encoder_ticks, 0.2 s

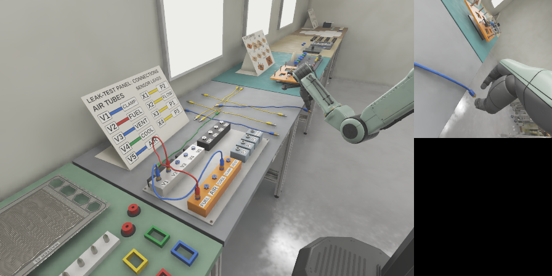R joints 34 22 94 -44 -94 31, 466 -441 878, -32 -16 -93, 12 -98 12, 17, tips 19 31 148, 20 81 150, 8 53 89, -13 49 80. Torso joints 614. Base. Camera 322 808 1410, 45 -70 -55, -85 -53 -2
2433,2303,3114,1544,977,2401,17,19,31,148,20,81,150,8,53,89,-13,49,80,614,0,0,2048

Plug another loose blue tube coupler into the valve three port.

2411,2256,3159,1510,1045,2383,17,19,31,148,20,82,150,8,53,89,-13,48,79,614,0,0,2048
